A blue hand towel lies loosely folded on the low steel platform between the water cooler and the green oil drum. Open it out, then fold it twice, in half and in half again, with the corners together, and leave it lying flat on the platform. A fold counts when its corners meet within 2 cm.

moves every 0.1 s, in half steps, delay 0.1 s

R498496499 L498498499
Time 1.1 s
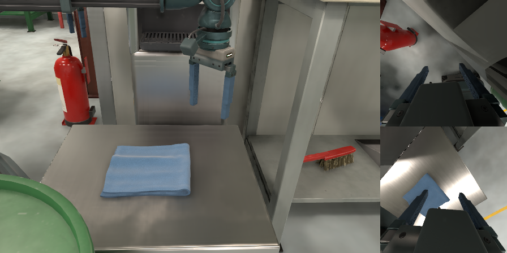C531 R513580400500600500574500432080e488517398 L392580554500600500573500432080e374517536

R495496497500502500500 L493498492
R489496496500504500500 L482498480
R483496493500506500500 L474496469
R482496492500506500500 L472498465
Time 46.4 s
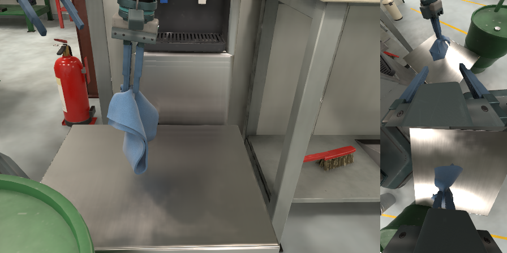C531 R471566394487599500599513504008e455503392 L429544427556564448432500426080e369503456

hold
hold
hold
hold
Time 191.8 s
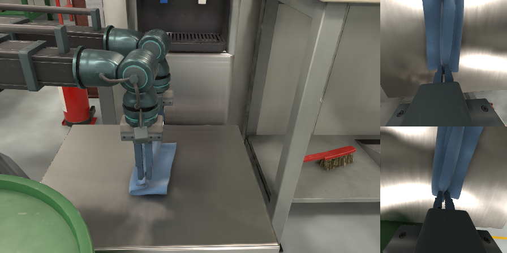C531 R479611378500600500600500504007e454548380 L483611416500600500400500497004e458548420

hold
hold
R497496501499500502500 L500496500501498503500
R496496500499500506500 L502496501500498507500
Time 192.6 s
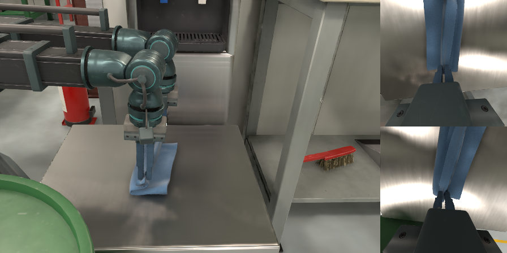C531 R478611378492600500600508504007e458548380 L483611416492600500400492496004e463548420

R496492500499500513500 L501492503501500514500
R497492498498500515500 L501492503499500513500
R498490499498500515500 L501492503499500513500
R497490498499500513500 L501490503499500513500
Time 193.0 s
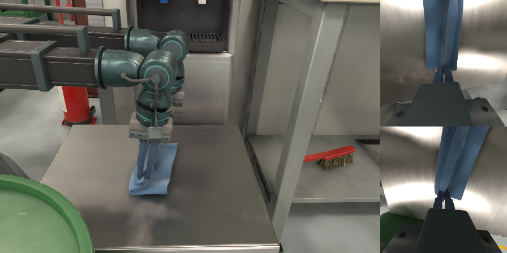C531 R478610378482598499598518504006e464548380 L484610417482598499402482496004e470548421

R497490498499500513500 L502490501499500513500
R497490498500500512500 L502490501499500513500
R497490501500500512500 L502490501500500512500
R496490500499500509500 L499490502502500508500
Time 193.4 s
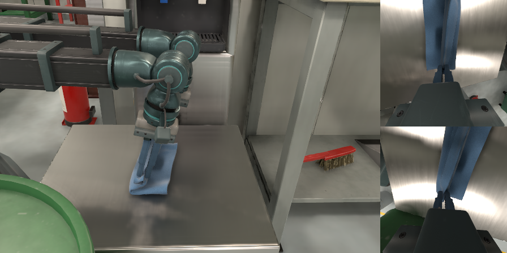C531 R477609378472596500596528504006e469548380 L484608417472596499404472496004e476548421

L499494502501500505500
R498494499499500502500
L499496502
hold
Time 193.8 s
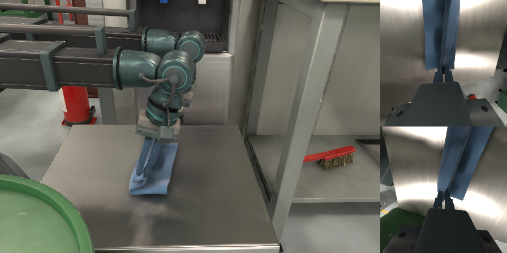C531 R477608378471596499596529504006e470548380 L484608417470596499405470496004e478548421

R498496499500500500540 L499496502500500500540
R498496499500500500540 L499496502500500500540
R498496499500500500540 L499496502500500500540
R498496499500500500540 L498496499501500498540
R498496499500500500540 L498496499501500498540
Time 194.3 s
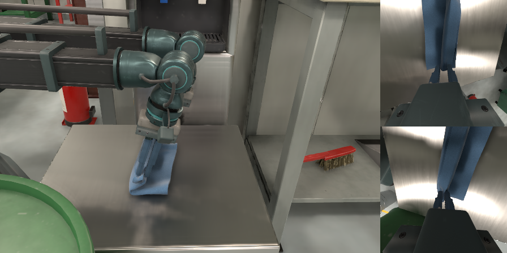C531 R477608378471596499596529504027e470548380 L484608417471596499405471496039e477548421

R498496499500500500540 L498496499500500500540
R499496502500500500538 L500496500500500500526
R499496502
L498496499
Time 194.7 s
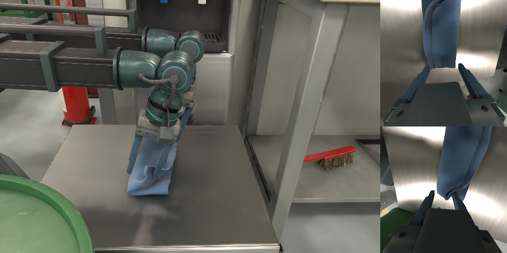C531 R477608378471596499596529504055e470548380 L484608417471596499404471496080e477548421

hold
hold
hold
hold
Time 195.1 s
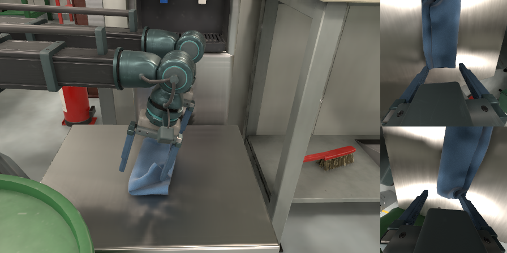C531 R477608378471596499596529504080e470548380 L484608417471596499404471496080e477548421

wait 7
R503496499 L502496501499500497500
R507496500 L506498501
R511496502 L509498501500500496500
R511496502 L512500500500500496500
R513496501 L513500498500500493500
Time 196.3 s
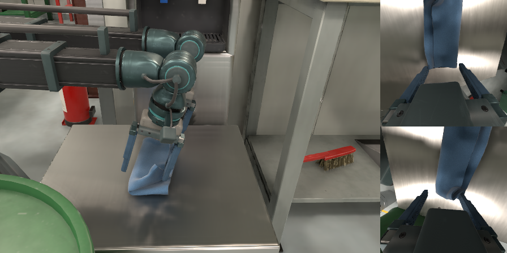C531 R479608378471596499596529504080e472548380 L486609417473596499404473496080e478548421

R515496502 L514500499500500493500
R515496502 L513498501500500493500
R516496500 L515498502501500494500
R514496499 L515498502501500494500
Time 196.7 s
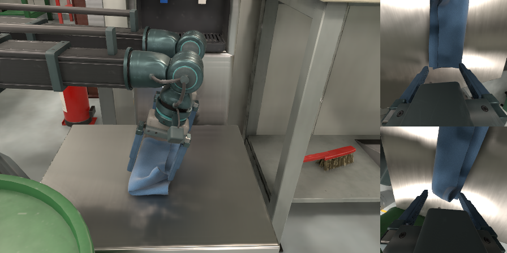C531 R483608378471596499596529504080e476548380 L489609417478597499403478496080e478548421

R513496501 L514500499500500493500
R513496501 L513500501500500493500
R513496501 L512498503500500493500
R511496502 L511498502501500494500
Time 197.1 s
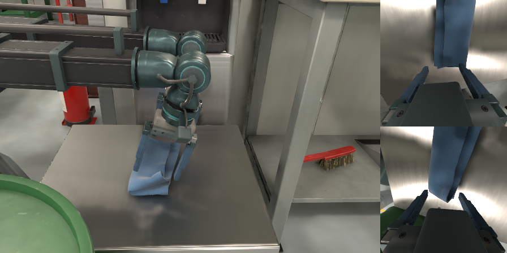C531 R486608378471596499596529504080e479548380 L492610417482598499402482496080e478548421

R509496501 L507496500
R504496500
L502496501
hold
